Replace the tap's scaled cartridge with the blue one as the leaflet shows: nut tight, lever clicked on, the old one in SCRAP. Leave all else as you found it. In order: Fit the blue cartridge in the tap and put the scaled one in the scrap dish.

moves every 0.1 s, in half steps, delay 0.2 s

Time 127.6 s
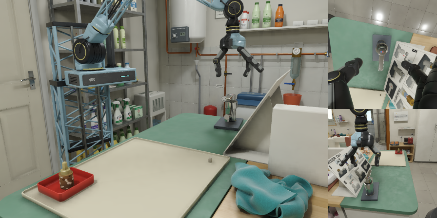C514 R579530541503600499591497458099t500437676i530625657m500560678r470625657e473414562

done
